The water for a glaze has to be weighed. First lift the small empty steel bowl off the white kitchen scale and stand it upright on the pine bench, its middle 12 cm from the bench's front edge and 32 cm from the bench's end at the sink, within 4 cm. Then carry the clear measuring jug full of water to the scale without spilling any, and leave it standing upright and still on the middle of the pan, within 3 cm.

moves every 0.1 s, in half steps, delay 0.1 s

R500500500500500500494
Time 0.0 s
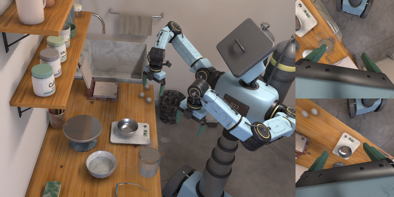C537 R531742584501600501573500432110e552688655 L569729500500600501573501432110e630707472

R497508495
R493520487500498500483
R482542475503494503500
R471564462509486510479
R464580451511480514500
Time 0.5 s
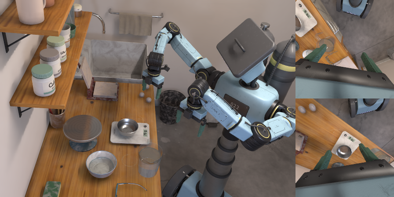C537 R527751579497600504577504436073e547687648 L569729500500600501573501432110e630707472

R463586447512478518477
R461588447511476520500
R461588447509474521489
R466588448508474519500
R468588452508478517500
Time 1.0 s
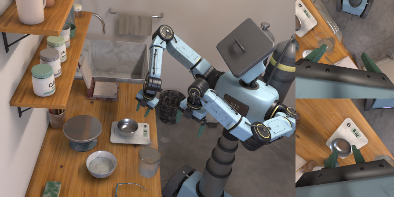C537 R517775565479597512586524456044e536682621 L569729500500600501573501432110e630707472

R475574463505484511500
R484550477499492506500
R493526489
R499510496
R500502498
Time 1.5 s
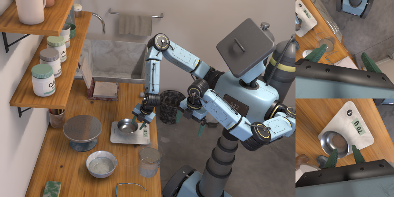C537 R514787559473595512588530462044e532686609 L569729500500600501573501432110e630707472

hold
hold
R500506502
R500516502500498500493
R498532502
R496546501500500500492
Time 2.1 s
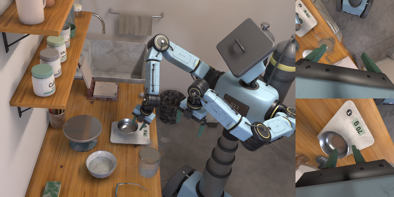C537 R514789559472595511588530463037e531688608 L569729500500600501573501432110e630707472

R498546502
R500534502
R500518502
R500506500
hold
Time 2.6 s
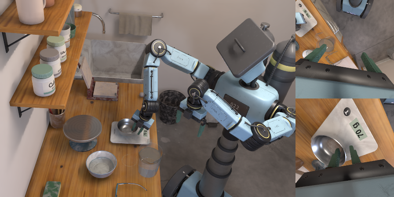C537 R513798560473595512588530463030e529692605 L569729500500600501573501432110e630707472

R500500500500500500470
R500500500
hold
hold
hold
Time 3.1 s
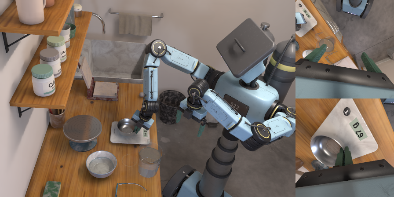C537 R513798560473595512588530463002e529692605 L569729500500600501573501432110e630707472

hold
R500486502
R501474506
R502470508
R502472508
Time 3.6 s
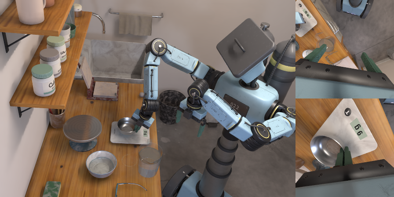C537 R514795560473596511588530463002e531689608 L569729500500600501573501432110e630707472

R501482504
hold
hold
hold
R503500512
R508500525
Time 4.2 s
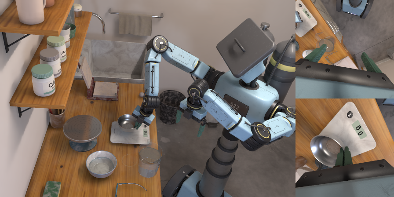C537 R514792561473595512588530463002e531688610 L569729500500600501573501432110e630707472

R513500546500504502500
R520500567500508502500
R523502583500510500500
R525502591502512500500e522506587
R527502592502512500500e529504584
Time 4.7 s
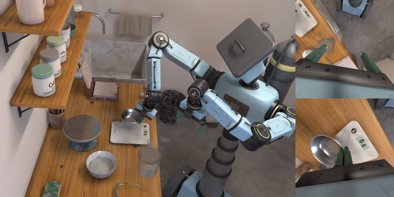C537 R518792578473595513586530458002e535690629 L569729500500600501573501432110e630707472

R527504590502512500500e535496574
R526512588502512500500e536488557
R523522583502512500500e529486538
R516534562e513504522
R511542539500504502500e497524513
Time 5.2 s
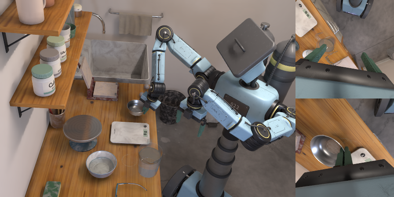C537 R525796601475596516581530449002e542689643 L569729500500600501573501432110e630707472

R504538518
R501526506500502500532
hold
R500502500
hold
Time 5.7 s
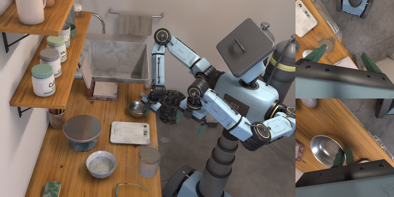C537 R526803605475595516580530448024e541694645 L569729500500600501573501432110e630707472

hold
hold
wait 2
R500484500
R501466496500498500500
R500442475500496500500
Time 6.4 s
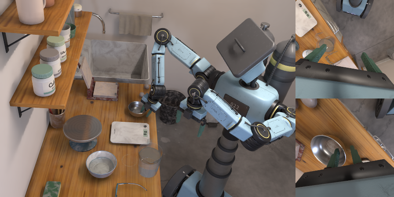C537 R526801605475595516580530448034e542690644 L569729500500600501573501432110e630707472

R501426452498492498506
R502430430491484496500
R504440411487476495512
R504448401484472493500e497486480
R503454395484472491505
